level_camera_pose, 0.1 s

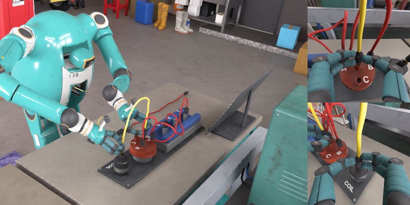R -39 790 1155, 87 49 6, 9 -4 -99, 11, tips 0 -15 130, 12 12 130, -12 13 131. L 41 789 1266, 69 42 -59, -66 1 -76, 11, tips 0 15 130, 12 -14 129, -12 -14 132. Base. Camera 922, 4 45 89, 100 -10 0
R490698539587549506509496401011t500500500i500500500m500500500 L510697567569542441434501424011t500500500i500500500m500500500 B500500500

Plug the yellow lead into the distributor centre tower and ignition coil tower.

R490699539587549506509495401000t500509496i500492495m500489494 L510698567569542441434501424000t500490493i500506497m500511493
